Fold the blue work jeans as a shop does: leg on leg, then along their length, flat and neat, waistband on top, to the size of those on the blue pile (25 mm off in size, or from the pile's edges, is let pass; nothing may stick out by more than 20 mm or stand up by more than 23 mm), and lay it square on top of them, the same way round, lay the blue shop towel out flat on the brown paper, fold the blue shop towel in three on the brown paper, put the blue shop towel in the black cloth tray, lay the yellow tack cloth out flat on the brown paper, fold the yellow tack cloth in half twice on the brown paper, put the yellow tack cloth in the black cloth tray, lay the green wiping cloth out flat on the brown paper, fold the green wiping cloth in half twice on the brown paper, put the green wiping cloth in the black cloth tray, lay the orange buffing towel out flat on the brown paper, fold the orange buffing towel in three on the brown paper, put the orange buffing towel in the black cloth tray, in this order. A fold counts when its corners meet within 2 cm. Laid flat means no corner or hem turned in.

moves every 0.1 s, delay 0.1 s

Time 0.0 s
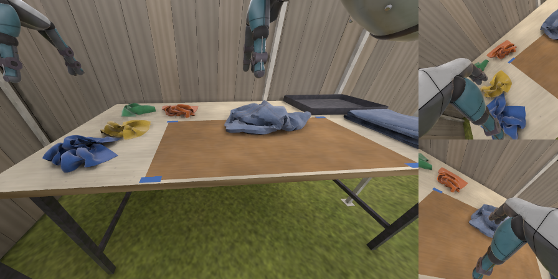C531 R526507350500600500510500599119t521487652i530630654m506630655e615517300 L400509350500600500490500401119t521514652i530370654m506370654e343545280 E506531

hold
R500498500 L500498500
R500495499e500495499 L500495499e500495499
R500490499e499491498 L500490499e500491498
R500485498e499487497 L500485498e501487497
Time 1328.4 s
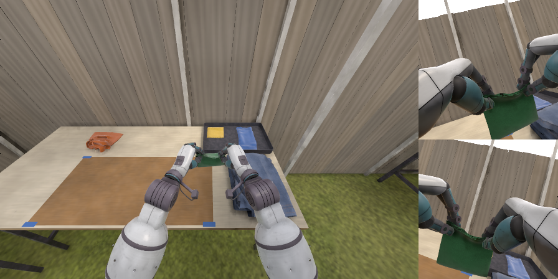C542 R513624362461565565500430571000t520546654i530563655m506566653e574663216 L487624362539565565500571429000t521452653i531433655m506431654e422663218 E500542

B503487500
B502489500
B502492500
B502494500
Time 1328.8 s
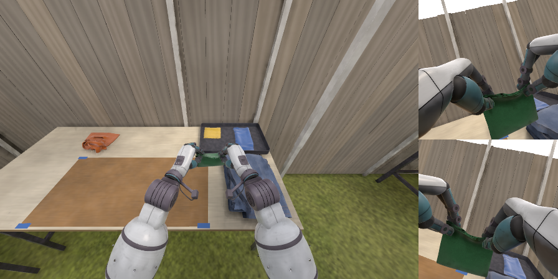C542 R513624362461565565500430571000t520546654i530563655m506566653e574663216 L487624362539565565500571429000t521452653i531433655m506431654e422663218 E500542

B501495500
hold
hold
hold
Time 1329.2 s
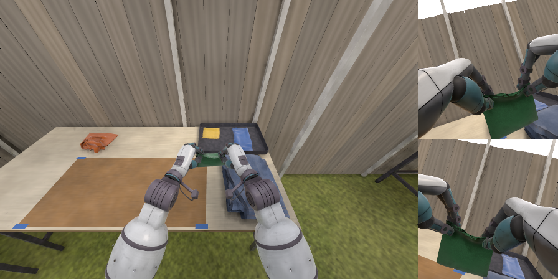C542 R513624362461565565500430571000t520546654i530563655m506566653e574663216 L487624362539565565500571429000t521452653i531433655m506431654e422663218 E500542

hold
R500500500
hold
hold
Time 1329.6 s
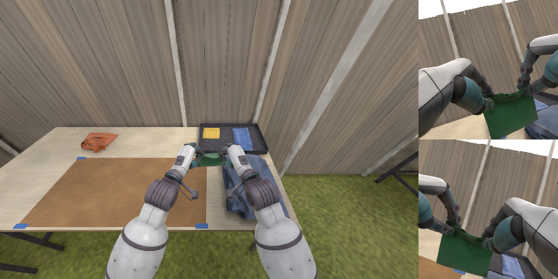C542 R514624362461565565500429571000t520546654i530563655m506566653e574663216 L487624362539565565500571429000t521452653i531433655m506431654e422663218 E500542

hold
hold
R500499514 L500499514
R500499529 L500499529
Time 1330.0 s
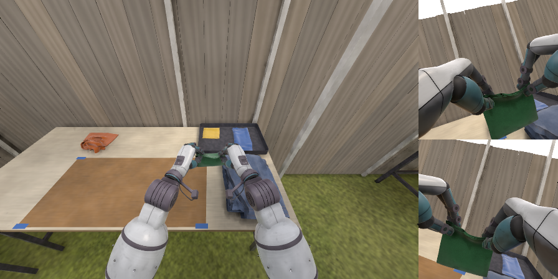C542 R514624363461565565500429571000t520546654i530563655m506566653e574663216 L487624363539565565500571429000t521452653i531433655m506431654e422663218 E500542

R501499536 L500499537
R501499536 L500500536
R501497533 L500497533
R500496531 L501496531
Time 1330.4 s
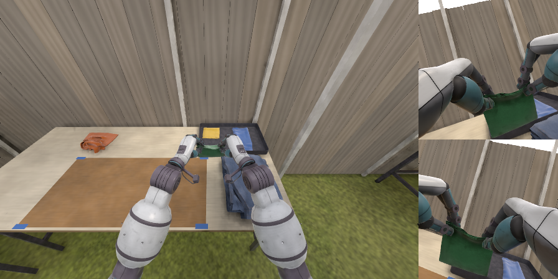C542 R514623377461566565500430571000t520546654i530563655m506566653e574663230 L487624377539565565500570429000t521452653i531433655m506431654e422663231 E500542

R500497532 L501496532
R501498533 L500498534
R501498534 L500498535
R501499534 L500499534e499493530
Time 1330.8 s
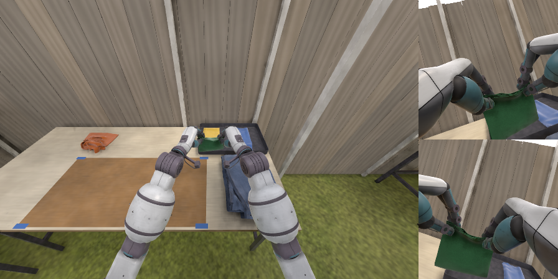C542 R514622392461565565500430571000t520546654i530563655m506566653e574662244 L488622392539565565500570429000t521452653i531433655m506431654e423662246 E500542

R500501533 L500501532e493491530
R500503532 L499503532
R500505532 L499505533
R500505532 L500505533e494490526
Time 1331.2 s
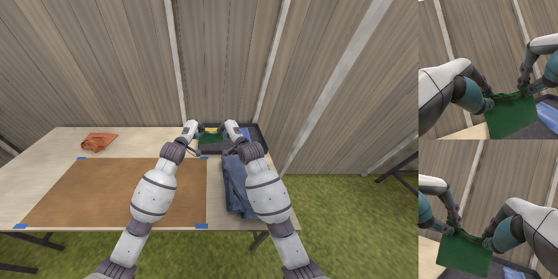C542 R514623407461565565500430571000t520546654i530563655m506566653e574659257 L488623407539565565500570429000t521452653i531433655m506431654e422658260 E500542

R500507532 L500506532
R500507532 L499506532
R500507532 L499507532
R501507532 L500507532
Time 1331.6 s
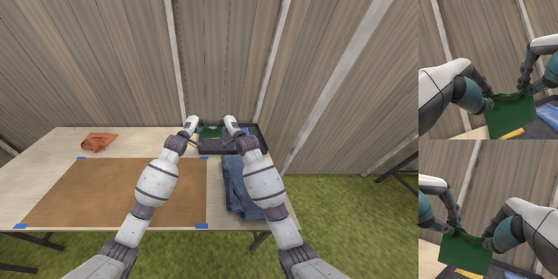C542 R514626421461565565500430571000t520546654i530563655m506566653e573656268 L488626422539565565500570429000t521452653i531433655m506431654e421654271 E500542

R501509531 L500510532
R501512530 L500513531
R501515530 L499514529
R501515530 L499514529
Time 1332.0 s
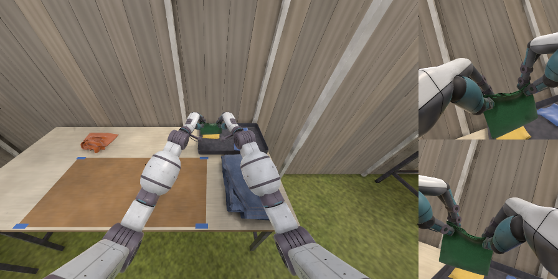C542 R514630435461565565500430571000t520546654i530563655m506566653e573651279 L488631436539565565500570429000t521452653i531433655m506431654e422650281 E500542

R501515529 L499515530
R500516529 L499516530
R500517529 L499516529
R500518528 L499517527
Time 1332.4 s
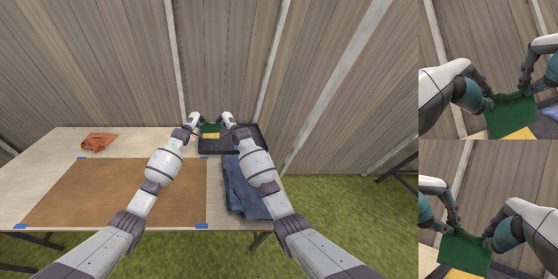C542 R514637448461565565500430571000t520546654i530563655m506566653e572646288 L488638449539565565500570429000t521452653i531433655m506431654e424644290 E500542

R500521525 L500520525
R501524523 L500524523
R501526522 L500525522
R501524521 L500523520
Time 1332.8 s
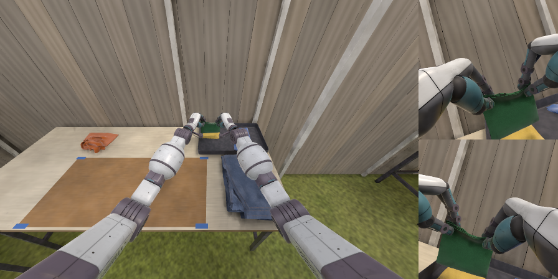C542 R514647460461565565500430571000t520546654i530563655m506566653e572639297 L488647460539565565500570429000t521452653i531433655m506431654e426639299 E500542

R501515513 L499514512
R500505504
L499500499
hold
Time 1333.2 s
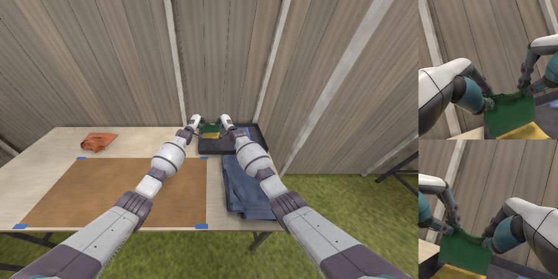C542 R514652464461565565500429571000t520546654i530563655m506566653e572635303 L488652464539565565500571429000t521452653i531433655m506431654e428635303 E500542

hold
hold
R501502501
L500501500
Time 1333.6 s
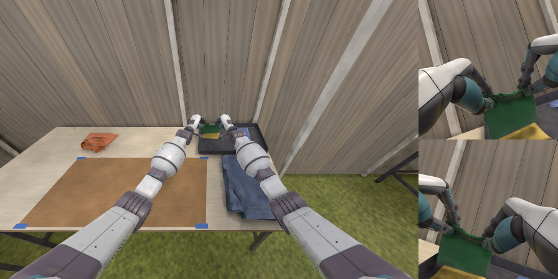C542 R514652464461565565500430571000t520546654i530563655m506566653e571635303 L488652464539565565500571429000t521452653i531433655m506431654e428635304 E500542

R501500500
hold
hold
hold
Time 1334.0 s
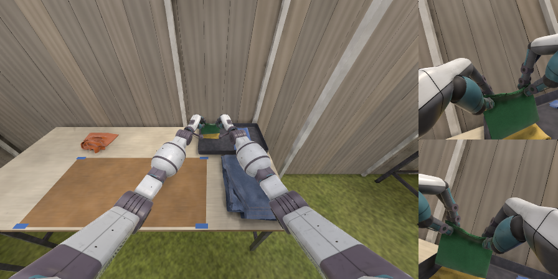C542 R515652464461565565500429571000t520546654i530563655m506566653e572635303 L488652465539565565500571429000t521452653i531433655m506431654e428635304 E500542

hold
hold
R500505503 L500504503
R500509506 L500509506
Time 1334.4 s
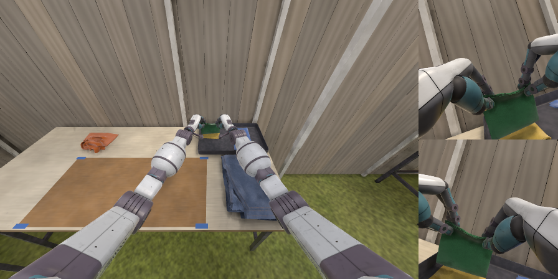C542 R515652465461565565500429571000t520546654i530563655m506566653e572635303 L488652465539565565500571429000t521452653i531433655m506431654e428635304 E500542

R500511508 L500511508
R500511507 L500511508
R500510502499500500500 L500511503499500500500
R500510497498500500500 L499511496498500500500
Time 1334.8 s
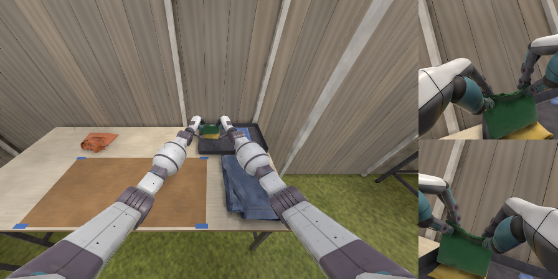C542 R515657467461565565500430571000t520546654i530563655m506566653e571632306 L488657468539565565500570429000t521452653i531433655m506431654e429633307 E500542

R500510494497500500500 L499509493497500500500
R500509493497500500500 L500509493497500500500
R500509493497500500500 L500510493497500500500
R500511492496500500500 L500511492496500500500
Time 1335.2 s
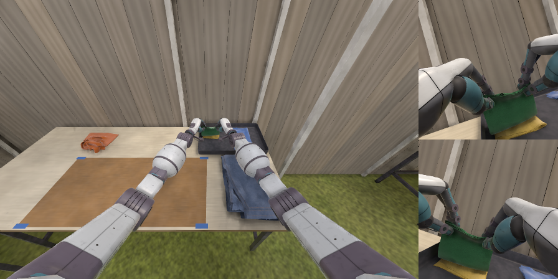C542 R515661465461568562500433574000t520546654i530563655m506566653e571633305 L488662465539568562500568426000t521452653i531433655m506431654e429634306 E500542

R500510492496500500500 L500509492495500500500
R500508492496500500500 L500508492495500500500
R500509492495500500500 L500509492495500500500
R501510492494500500500 L500511492495500500500
